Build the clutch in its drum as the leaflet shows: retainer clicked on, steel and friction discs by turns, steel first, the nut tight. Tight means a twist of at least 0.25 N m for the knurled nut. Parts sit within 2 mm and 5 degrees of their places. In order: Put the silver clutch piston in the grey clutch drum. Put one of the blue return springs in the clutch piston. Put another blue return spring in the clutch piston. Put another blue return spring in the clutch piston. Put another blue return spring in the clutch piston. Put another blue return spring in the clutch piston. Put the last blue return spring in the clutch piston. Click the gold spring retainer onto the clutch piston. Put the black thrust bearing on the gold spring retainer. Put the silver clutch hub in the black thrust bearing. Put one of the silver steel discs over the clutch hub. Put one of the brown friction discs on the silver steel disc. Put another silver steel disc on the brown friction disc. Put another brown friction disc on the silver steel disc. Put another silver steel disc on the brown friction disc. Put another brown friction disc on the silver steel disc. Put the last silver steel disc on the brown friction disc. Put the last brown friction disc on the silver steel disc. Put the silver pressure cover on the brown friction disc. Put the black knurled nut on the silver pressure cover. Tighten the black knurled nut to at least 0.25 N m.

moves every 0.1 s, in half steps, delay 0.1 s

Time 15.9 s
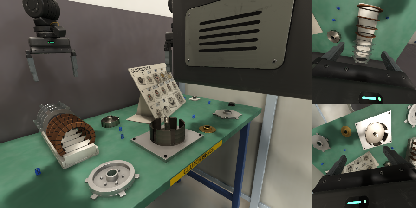C517 R521516404500600500423500436110e557436451 L413517389500600500423500436110e418440329

hold
R502504504500504500500 L507504492500504500500
R507512509500510500460e509500505 L519512483500512500460e494490483
R513524522500520500460e521494508 L538522467500522500460e492478470
R518532532500528500460e531488511 L558526453500532500460e492470458
R526542543500534500460e539490513 L576532438500538500464e489476456
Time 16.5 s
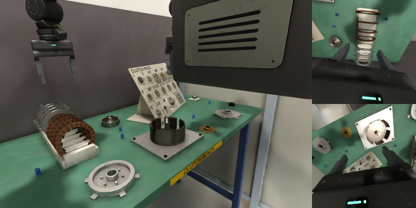C517 R523519407500600500417500444096e559436452 L418520384500600500417500444074e417438326

R528548551500536500460e542492515 L585536431500540500500e487492460
R531556558500538500460e545510522 L583542433501540498500e486510469
R532560563500538500466 L579548437499542497500e486520480
R535566567502538501500 L572552440498542499500e490526494
R537570571502538501500 L566556444498542499500e489530498
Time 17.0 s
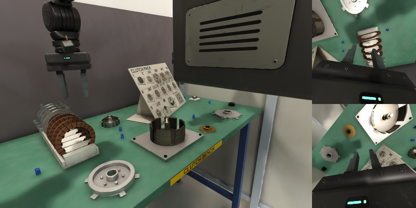C517 R530533421500600500404500473026e570438457 L438531368500600500403500477045e414437317

R537574571500538500500 L560558445500542500500
R536576570500538500500 L558560446501540498500
R533574566502538501500 L554560448499540497500e491556511
R530570559502538501500 L551562449498542499500
R525564552502538501500 L549560452500542500500
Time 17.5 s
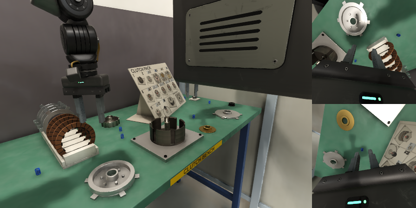C517 R539552438500600500400500507026e585454464 L453546354500600500401500514045e412447319

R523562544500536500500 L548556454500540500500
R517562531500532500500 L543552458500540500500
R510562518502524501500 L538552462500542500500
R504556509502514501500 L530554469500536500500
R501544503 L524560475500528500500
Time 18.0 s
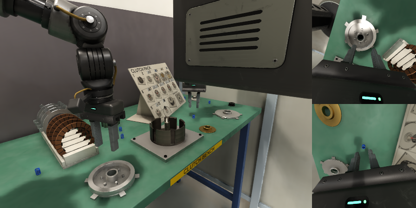C517 R544568447500600500406500533026e592466465 L464560343500600500412500548045e412462325

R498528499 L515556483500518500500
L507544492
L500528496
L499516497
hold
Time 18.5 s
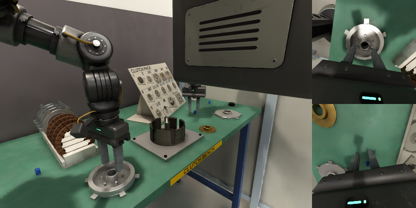C517 R544573447500600500406500534026e591471465 L466571340500600500418500557045e414475327

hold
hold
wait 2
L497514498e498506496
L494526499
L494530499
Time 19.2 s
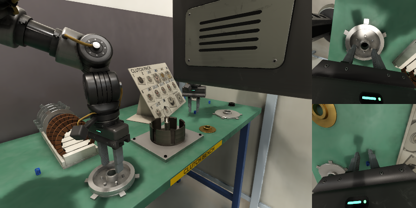C517 R544573447500600500406500534026e591470465 L466572340500600500418500557045e413476326

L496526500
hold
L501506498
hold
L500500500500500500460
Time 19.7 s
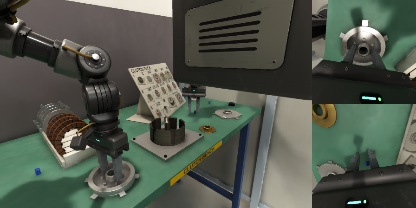C517 R544573447500600500406500534026e591471465 L465578340500600500418500557045e413480324

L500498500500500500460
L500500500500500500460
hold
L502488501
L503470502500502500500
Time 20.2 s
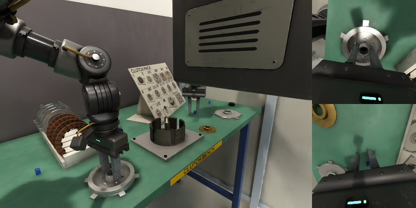C517 R544573447500600500406500534026e591471465 L465578340500600500418500557033e413480324

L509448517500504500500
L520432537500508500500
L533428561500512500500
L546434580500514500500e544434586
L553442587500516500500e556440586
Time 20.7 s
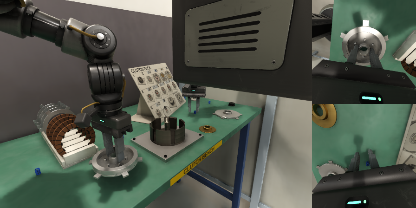C517 R544573447500600500406500534026e591471465 L469565347500600500421500561033e416469333

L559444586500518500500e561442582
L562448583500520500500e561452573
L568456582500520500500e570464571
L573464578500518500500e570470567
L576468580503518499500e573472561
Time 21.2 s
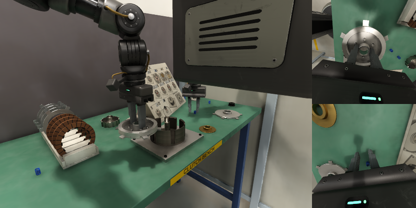C517 R544573447500600500406500534026e591471465 L484552368500600499432501573033e432457353

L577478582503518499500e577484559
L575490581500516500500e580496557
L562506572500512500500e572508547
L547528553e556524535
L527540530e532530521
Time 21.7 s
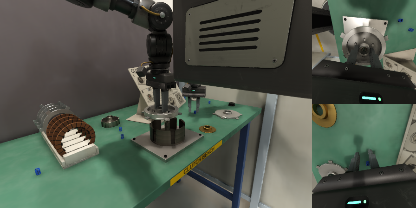C517 R544573447500600500406500534026e591470465 L503549388500600499443501582033e452454368

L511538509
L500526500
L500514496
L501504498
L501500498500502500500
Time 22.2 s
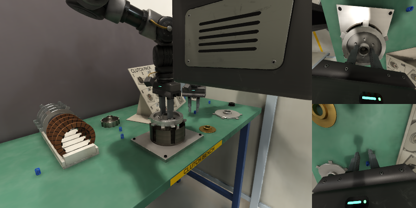C517 R544573447500600500406500534026e591471465 L506557392500600500443500582033e457460371

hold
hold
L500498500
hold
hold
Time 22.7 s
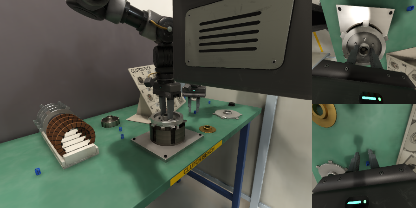C517 R544573447500600500406500534026e591471465 L506557392500600500444500583033e457460371

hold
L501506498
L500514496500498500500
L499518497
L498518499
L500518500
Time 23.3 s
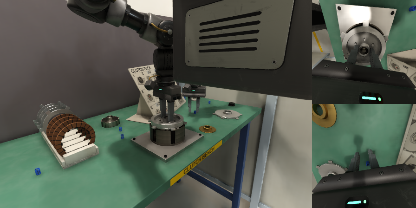C517 R544573447500600500406500534026e591471465 L507560392500600499443501582033e457462372

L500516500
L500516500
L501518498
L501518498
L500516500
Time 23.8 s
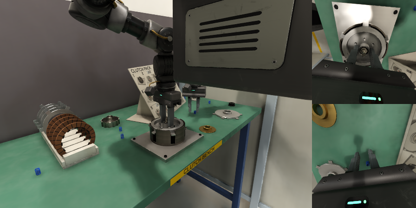C517 R544573447500600500406500534026e591471465 L507565392500600499443501582033e457467372

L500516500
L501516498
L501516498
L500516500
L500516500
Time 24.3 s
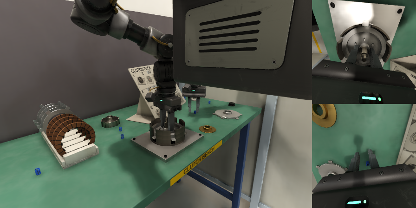C517 R544573447500600500406500534026e591471465 L507570392500600500443500582033e458470372

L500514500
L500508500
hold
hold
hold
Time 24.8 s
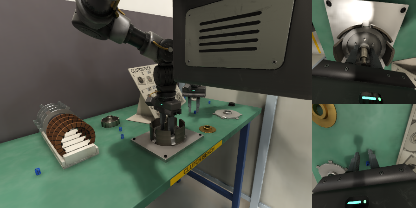C517 R544573447500600500406500534026e591471465 L507573392500600500444500583033e458473372

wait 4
R507492516500508500500 L500502500500500500514
R513482533500516500500 L500502500500500500513
R522468557500526500500
R527462572500530500500
R523480560500530500500
R515506534500522500500 L501496498
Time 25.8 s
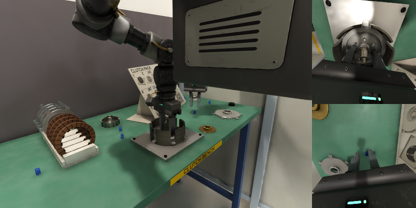C517 R548568457500600500413500549026e599467465 L507573392500600500444500583046e458473372

R506526513500512500500 L498480499
R501530505 L496460500e496466500
R500524500 L496436500e493444500
R500512500 L497420498500500500480e489436496
L489418491501498498500e476440486
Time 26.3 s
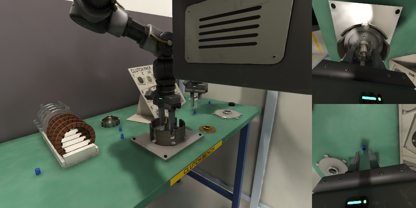C517 R550572462500600500418500558026e600469465 L506566392500600500444500583046e457467372

L474428485503496495500e458444473
R498498499 L444446469503496495500
L418456454503494495500
L402466445503494495500
L397472442503496495500
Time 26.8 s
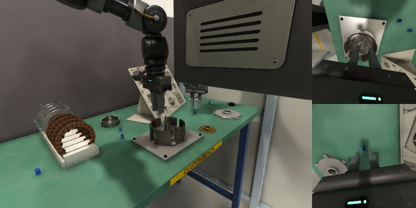C517 R550572462500600500418500558026e601470465 L496549386503600502441500581026e444454363

L398476445502498497500
L400480446501498498500e418480398
L399482447501498498500e425480391
L399482447501498498500e431482385
L397482446501496498500
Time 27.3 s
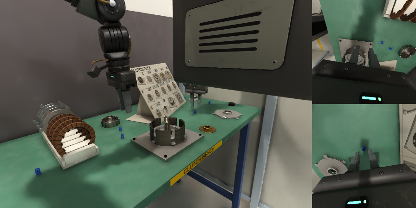C517 R550572462500600500418500558026e601470465 L470543372506600505439500579026e420449337

L392480443501496498500
L394484444501498498500
L394486447501498498500
L397490451502498497500e478498387
L396492452502496497500
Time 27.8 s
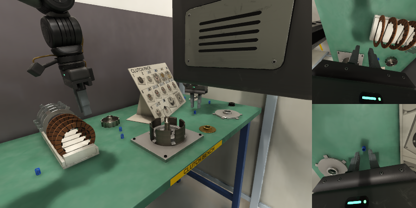C517 R550572462500600500418500558026e601470465 L443538359508599507437500578026e408448306

L393498458504496498500
L392512462504494498500
L402540470505494496500
L417568479503494495500
L442594492503494495500e495550497
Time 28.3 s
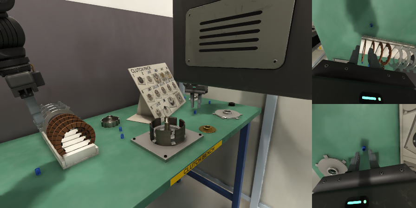C517 R550572462500600500418500558026e601470465 L416541348512599511434500575026e405452284

L466606499505494496500e497554510
L486606504e495556516
L496598502e498552522
L503578502e498542522
L504554500
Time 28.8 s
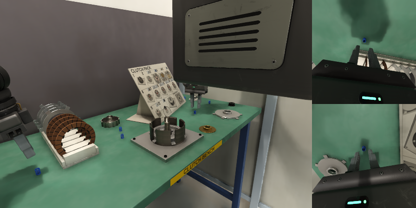C517 R550572462500600500418500558026e601470465 L407566347515598513431501573026e404465286

L504528500
L503508502
hold
L502500501
hold
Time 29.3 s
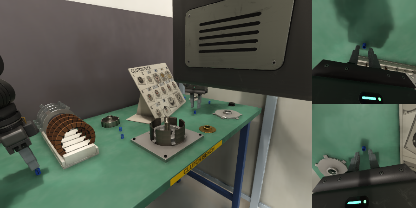C517 R550572462500600500418500558026e601470465 L408573347515598513431500573026e404469287

R500508500
R497524501
R497534501
R498534499
R500522500
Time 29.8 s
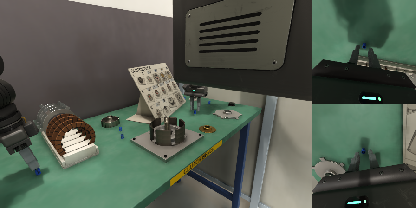C517 R549577462500600500418500558026e599473465 L408573347515598514431500573026e404469287

hold
hold
hold
R500500500500500500474
hold
hold
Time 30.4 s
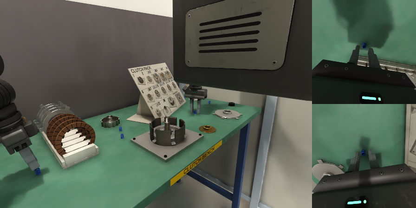C517 R549579462500600500418500558026e599474465 L408573347515598514431500573026e404469287

hold
hold
hold
R500490500
R501472498
R490454485500504500500
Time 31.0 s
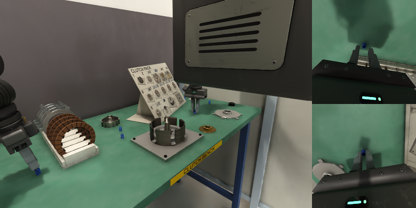C517 R549578462500600500418500558012e599474465 L408573347515598514431500573026e404469287

R476444462500508500500
R460444437500508500500
R454452420498508499500
R449462410498508499500e430478496
R449470405499506497500e419486492
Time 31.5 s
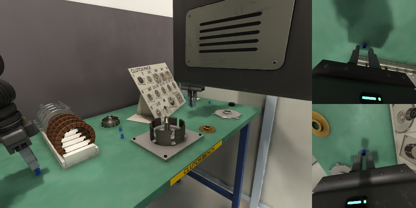C517 R541565448500600500422500563012e594468465 L408573347515598514431500573026e404469287

R449474405500506500500e412488488
R447474404500506500500
R449474405500506500500
R448474402498506499500e396470467
R447476404500508500500e391464457
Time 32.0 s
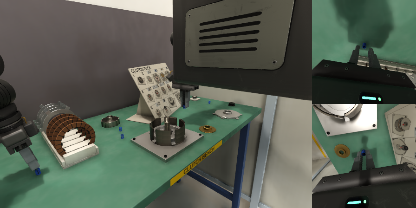C517 R528558424500600500426500567012e571464461 L408573347515598514431500573026e404469287

R447480409500508500500e397476451
R448490411500508500500e405494449
R452500416498508499500
R462518434499506502500
R478536459
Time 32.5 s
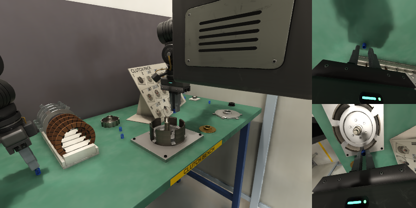C517 R515556402501600500430500572012e545460449 L408573347515598514431500573026e404469287

R491544481
R497540494500500500500
R500528500
R502514501
R502506501
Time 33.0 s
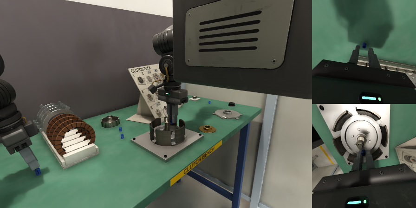C517 R513565398500600500431500572012e539468444 L408573347515598514431500573026e404469288

hold
hold
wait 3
R501508498
R501518498
R499524497
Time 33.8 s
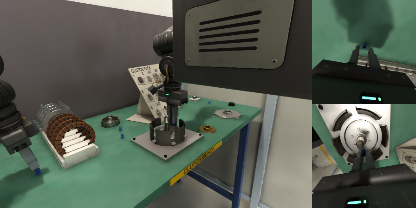C517 R513566398500600500431500572012e540470445 L408573347515598514431500573026e404469287

R499522497
R499520497
R500518500
R500518500
R500514500
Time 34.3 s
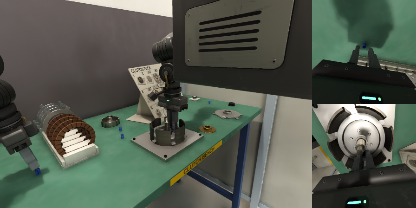C517 R513571397500600500431500572012e539474444 L408573347515598514431500573026e404469287

R500508500
hold
hold
L499514502
L500526504
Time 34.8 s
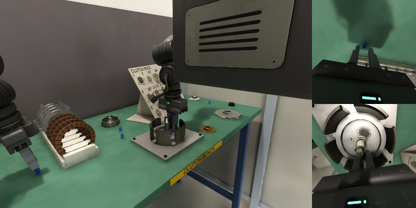C517 R513573397500600500431500572012e539476444 L408573347515598514431500573026e404469287

L500532504
L499528502
L500516500
L501506498
hold
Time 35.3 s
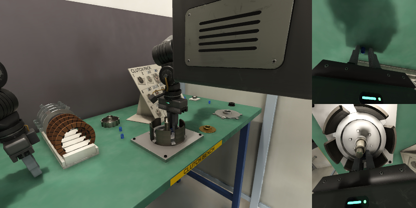C517 R513573397500600500431500572012e539476444 L408579348515598513431500573026e405473290

R500502500500500500514 L500500500500500500474
R500502500500500500507
hold
hold
hold
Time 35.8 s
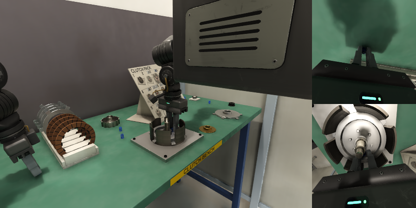C517 R512573397500600500431500572019e539476444 L408579348515598514431500573012e405473290

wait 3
R500496500 L500496500
R500482500 L500480500
R500462500 L500458500
R500444500500502500500 L504430498500502500500
R503436499500506500507 L506408497500504500500
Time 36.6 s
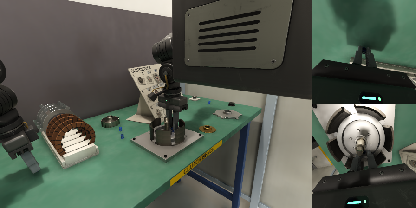C517 R512570398500600500431500572019e539473444 L407575348515598514431500573012e404471288

R508446507500518500500 L512394495500506500500e500438472
R511464516500530500500 L519390495498510499500e501436475
R519478530500538500500 L530394497498512499500e504440481
R527484544500540500500 L543404502498516499500
R538488557498540499500 L567428512498522499500
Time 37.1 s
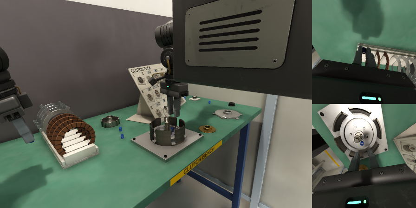C517 R514558400500600501446500584026e543464447 L411550347515598513436500577012e405457282

R546490569500540500500 L588452524498526499500
R553492580500540500500e592484549 L602476539498530499500
R557494589500540500500e599482544 L606494549500532500500
R557496596500540500500 L603510554500530500500
R557500601500538500500 L597518557501530498500e515498604
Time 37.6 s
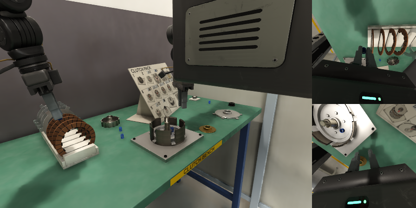C517 R526555418500600500478500598026e564461458 L433539353517598509455500589012e405450292

R557500601500536500500 L593522559501530498500e521502610
R559500600500534500500 L590522560500528500500
R562500599500534500500 L593522559500528500500
R566502601501534498500 L597520560501530498500
R566504601501534498500 L594520560501530498500
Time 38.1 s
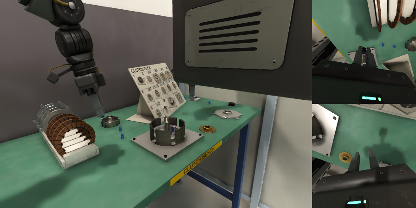C517 R541555444500600499511501599026e592460465 L457544368519598503480501598012e411452320

R564506605502534501500 L593522562500532500500e560514612
R563508602502534501500 L591526563500532500500e564514605
R564510600500534500500e556500496 L590526560502534501500e570516597
R564508600501536498500 L591528554501536498500e574520590
R560504598503536499500 L590528548500534500500
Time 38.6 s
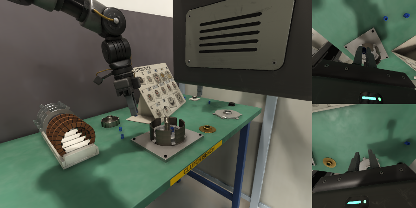C517 R558557470500600499540501592026e612461464 L481550384520598498508501600012e427456347

R561508594503538499500 L581536543500526500500
R560512591500538500500 L569542536503516499500
R556516586500540500500 L542552523
R546518576502540501500 L516556509
R537520563503540499500 L500550500
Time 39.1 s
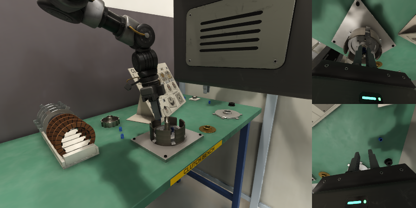C517 R574560494500600499568501573026e618463463 L500560394519598494528500596012e444464364

R531524551501538498500 L497538498
R526532539501532498500 L498522499
R519540527503524499500 L498510499
R510544515502512501500 L500504500
R501540505
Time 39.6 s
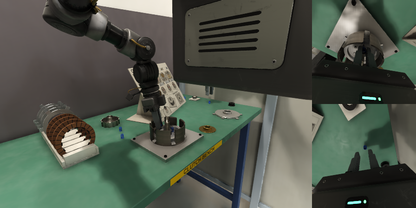C517 R581568507500600500587500550026e615470464 L499569394519598495528500596012e444471364

R498524499 L499502497
R499510497
hold
L500498500
hold
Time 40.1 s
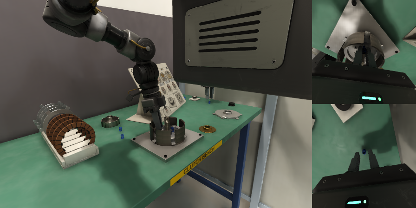C517 R582573507500600500588500548026e613473464 L499569394519598495528500596012e444471364

hold
hold
L500510500
L501518498
L501522498
L500518500
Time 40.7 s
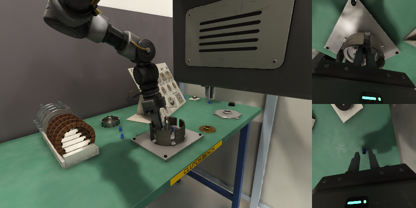C517 R582573507500600500588500548026e613473464 L500571394519598494528500596012e445472364

L500512500
L500504500
hold
hold
R499514497
R500526496
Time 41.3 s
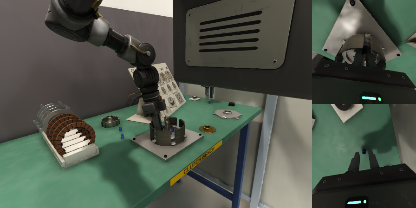C517 R582573507500600500588500548026e613473464 L499573394519598494528500596012e445474364

R500532496
R501528498
R498518499
hold
hold
